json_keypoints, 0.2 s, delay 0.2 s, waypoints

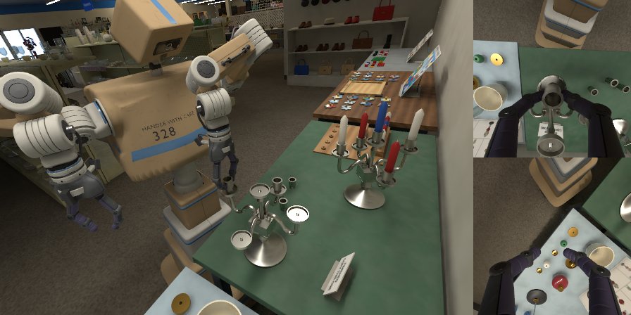R 288 -326 261, 0 0 -100, 62 78 1, 36, tips 0 -27 146, 0 26 146. L 342 -5 229, 0 0 -100, -37 93 0, 23, tips 0 21 145, 0 -18 145. Base. Camera 799 -281 637, -70 49 -53, 63 77 -12
{"right": {"points": [287.5, -326.9, 381.1, 270.4, -348.4, 261.0, 305.5, -304.5, 261.3], "thumb": [0.0, -26.9, 145.7], "index": [0.0, 26.0, 146.2]}, "left": {"points": [341.9, -5.3, 348.8, 334.5, 14.5, 228.8, 350.2, -25.4, 228.9], "thumb": [0.0, 21.0, 144.9], "index": [0.0, -18.4, 145.3]}, "base": [0.0, 0.0, 0.000]}

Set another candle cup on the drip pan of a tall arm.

{"right": {"points": [287.8, -327.0, 381.1, 270.4, -348.8, 261.0, 305.5, -304.9, 261.1], "index": [0.0, 26.5, 146.1]}, "left": {"points": [342.3, -5.3, 349.4, 337.9, 8.4, 229.4, 347.5, -19.0, 229.4], "thumb": [0.0, 9.6, 141.5], "index": [0.0, 0.1, 138.8]}, "base": [0.3, -0.3, -0.001]}
